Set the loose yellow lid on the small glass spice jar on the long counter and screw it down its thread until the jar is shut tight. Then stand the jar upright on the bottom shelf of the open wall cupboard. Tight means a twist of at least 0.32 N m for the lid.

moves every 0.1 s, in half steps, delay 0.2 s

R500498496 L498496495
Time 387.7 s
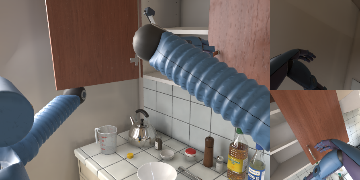C516 R538525443506535594600492496116t515473639i523611642m506611642r489611637e577563306 L431473594558535573561540432117t515527639i523389642m506389642r489389637e420586543

hold
Rr500488501
R497496496r499450491
Ri501500500r500428464
Rr502440437
Rr502473446
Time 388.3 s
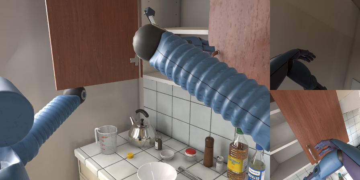C516 R538525443506535594600493496116t515473639i523611642m506611642r489575634e577563306 L431473593558535573561540432117t515527639i523389642m506389642r489389637e420586543

hold
Rr501500492
hold
R495518509t500503501i500496500m500496500 L507520504499502506500t500497501i500504500m500504500r500504500
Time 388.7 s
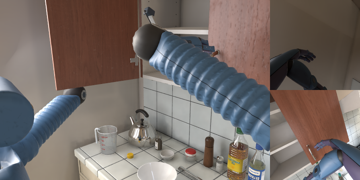C516 R538525443506535594600492496116t515473639i524611642m506611642r491532572e577563307 L431473594558535573561540432117t515527639i523389642m506389642r489389637e420586543

R486550531500498500500t500507502i500493500m500493500 L519560515499506515500t500494502i500507500m500507500r500507500
R479572548t500509502i500491500m500490500 L527588526500508521500t500491502i500510500m500510500r500510500
R476578553499498502500t500511502i500490500m500490500 L529596531499508522500t500490501i500510500m500510500r500510500
R474576552499498502500t500509503i500490500m500489500 L528594529498508524500t500492503i500510500m500511500r500510500
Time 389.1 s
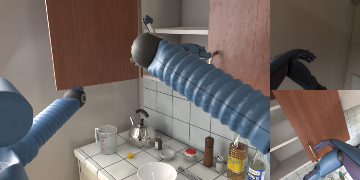C516 R537532447505535594600493497113t515477640i524605642m506605642r491531571e578564309 L433482595558540571556544430113t515522640i523395642m506395642r490394637e420591544

R475574548499496502500t500510502i500489500m500489500 L526592523497508523500t500491501i500510500m500511500r500510500e476582512
R475574546t500511500i500489500m500489500e510524549 L527590521498508521500t500489500i500511500m500511500r500511500e471580507
R478576545497498501500t500511499i500489500m500490500 L529592522498510524500t500495498i500511500m500510500r500511500
R477572547t500501500i500499500m500499500 L532586521498510524500t500497499i500505500m500505500r500505500
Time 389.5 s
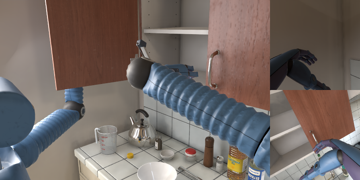C516 R531549459503536593600494499085t515491644i524591642m506591642r491531571e581569320 L439504603554550568544552427086t515510643i523408642m506409642r490408637e416609547

R479580548499498502500t500511503i499496500m500495499r500500497 L531596523497508523500t499496500i500505500m500505500r500505500
R478578550499496502500t500495497i500497500m500497500r500500499 L529596522498508521500t500492499i500504500m500504500r500504500
R476576549t500499496r500500501 L526594519500510521500t500491499
R477576547500498500500t500498498 L522596510501512519500t500502499e465582493
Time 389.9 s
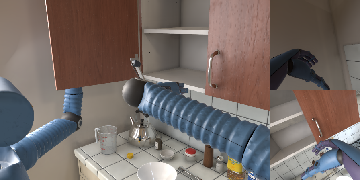C516 R527566470501537593600494501069t515500645i523584642m506584642r491532569e582574331 L446525608549560564530557423073t515505643i523418642m506417642r490417637e411625547

R477576547500498500500t500501500i500499500m500499500r500500501 L517598502500512518500t500494501i500506499m500503499
R477574547499496502500t500513503i499492499m500492498r500500498 L514598496500512516500t500498500i500501500m500501500
R479574548t500501500i500501500m501500500r500500499e498538558 L514600494503514515500t500492502i500503500m500502500
R486574552499498502500t500502500i500502500m500502501r500500501e496538559 L513600493503514515500t500499500i500497501m500499501
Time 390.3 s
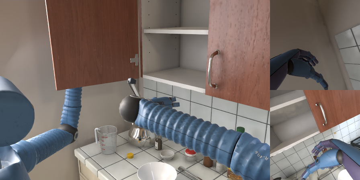C516 R521583481499537593600495503069t515497643i524581642m506581642r491531571e583581344 L450547611545566560515560422062t515499643i523423642m506421642r490419637e404642546

R489570558t500498499r500500501e495540561 L513602493500514516500t500501500m500499500
R497566562499498502500i500501500 L513600493501514514500
R504562565499496502500 L514602491501512514500
R509558568 L514602491501512514500
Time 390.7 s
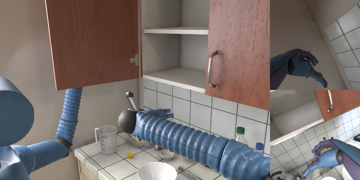C516 R518599493498538592600496504066t515500643i524581642m506581642r491531571e582589356 L453569610543570557500563422061t515497643i523421643m506421642r490419637e396660541

R513558568500498500500 L513600493501514514500
R512556570500498500500 L514600491500514516500
R514556571499498502500 L516598486500514516500
R514554571499498502500 L523592478498514517500
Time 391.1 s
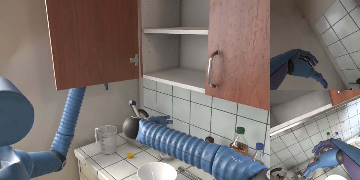C516 R520612509495539592600496507066t515501643i524581642m506582642r491531570e580598367 L455592609541574554486563424062t515497643i523420643m506420642r490419637e387676534

R514556571499498502500 L530586466495514518500
R514556571500498500500 L538578455491514518500
R514556571500498500500e477532551 L544574447488514518500
R514556571499498502500 L547570441488514518500e494518486
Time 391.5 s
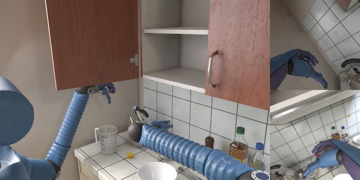C516 R523625525493540591600498508066t515501643i524582642m506582642r491531570e577606376 L461613604536580548471558424062t515497643i523420643m506420642r490419637e380687528

R515554569499498502500 L546568439488514518500
R513566568499496502500e473540551 L547576441487514520500
R513558568e474510549 L548568444487514520500
R513560564500498500500e469490554 L544572444485514519500
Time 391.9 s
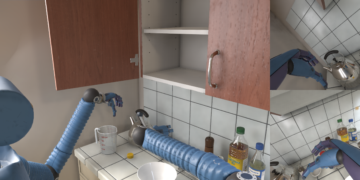C516 R525638541491541591599499510066t515501643i524582642m506582642r491531570e572613386 L470630592529588537456546423062t515497643i523420643m506420642r490419637e379692524

R512566563e464486558 L540580447482514520500
R512556563500498500500e461482561 L534576453481512519500
R511566560497498501500e458490561 L528588456478510520500
R512568558497498501500e454498561 L525592461475508521500e510520478
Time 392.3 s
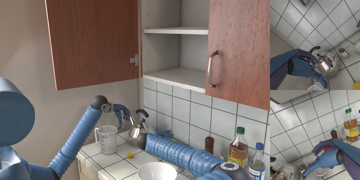C516 R528652556489541591599499512066t515501643i524582642m506582642r491531570e566612396 L479646581518595524443530424062t515497643i523420643m506420642r490419637e381695522

R512560558499498502500e452500560 L523588465476508519500
R510550549e456506553 L521576468479506518500
R508544536e462518545 L517564473484504514500
R507524522500500500500e473510529 L509536482489504508500
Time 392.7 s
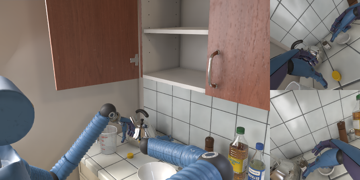C516 R530667569487542590599500515066t515501643i524582642m506582642r491531570e558610408 L484667572505600507435508424062t515497643i523420643m506420642r490419637e383699518

R502504508e484506517 L503510490
hold
hold
hold
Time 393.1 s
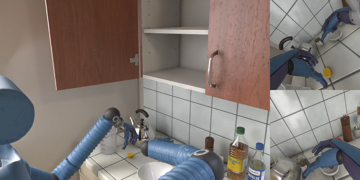C516 R531672574487542590599500515066t515501643i524582642m506582642r491531570e553611413 L486674569500600500433500425062t515497643i523420643m506420642r490419637e385701516

hold
hold
R498494495 L499494497
L500492496
L500492496
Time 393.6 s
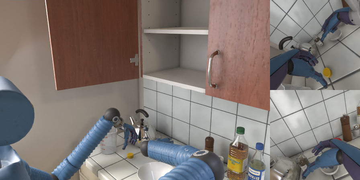C516 R531672574487542590599500515066t515501643i524582642m506582642r491531570e553612413 L485674569500600500433500425062t515497643i523420643m506420642r490419637e385701516

R500496496
hold
hold
R499512522 L501520498
